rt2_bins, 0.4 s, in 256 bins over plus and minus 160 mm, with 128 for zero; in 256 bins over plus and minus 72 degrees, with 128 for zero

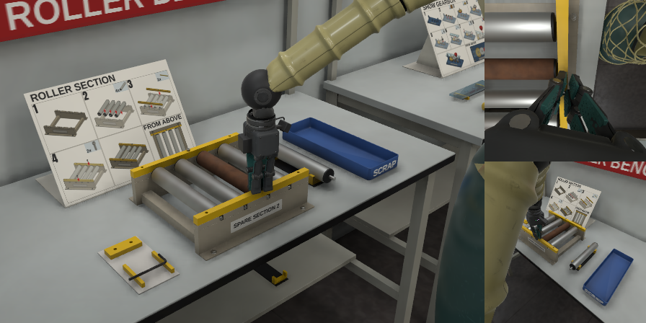R 554 291 116, 1 0 -100, -100 8 -1, 8. Camera -443 852 783, 78 -41 -47, -46 -89 -1

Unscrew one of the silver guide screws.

0 133 129 128 128 128 180 254
